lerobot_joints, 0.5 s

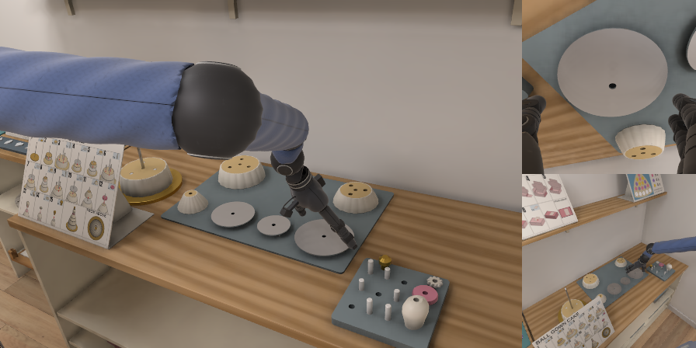R joints 74 72 -101 93 -42 -22 42, 766 -675 61, 40 -16 -90, 45 89 5, 152, tips 0 -95 175, 15 93 176, -15 94 176. Torso joints 906. Base. Camera -149 -1113 788, 72 49 -49, 52 -85 -10
{"j1.pos": 73.7, "j2.pos": 72.3, "j3.pos": -101.4, "j4.pos": 92.8, "j5.pos": -42.5, "j6.pos": -22.5, "j7.pos": 41.6, "grip.pos": 100, "thumb_x.pos": 0.0, "thumb_y.pos": -94.8, "thumb_z.pos": 175.0, "index_x.pos": 15.2, "index_y.pos": 93.3, "index_z.pos": 176.5, "middle_x.pos": -15.2, "middle_y.pos": 93.6, "middle_z.pos": 176.3, "t1.pos": 906.3, "forward.pos": 0.0, "left.pos": 0.0, "turn_left.pos": 0.0}

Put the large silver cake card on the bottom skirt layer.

{"j1.pos": 71.6, "j2.pos": 71.1, "j3.pos": -101.6, "j4.pos": 91.6, "j5.pos": -40.4, "j6.pos": -22.9, "j7.pos": 41.4, "grip.pos": 100, "thumb_x.pos": 0.0, "thumb_y.pos": -94.5, "thumb_z.pos": 174.3, "index_x.pos": 15.2, "index_y.pos": 93.8, "index_z.pos": 175.9, "middle_x.pos": -15.2, "middle_y.pos": 93.6, "middle_z.pos": 176.2, "t1.pos": 906.4, "forward.pos": 0.0, "left.pos": 0.0, "turn_left.pos": 0.0}
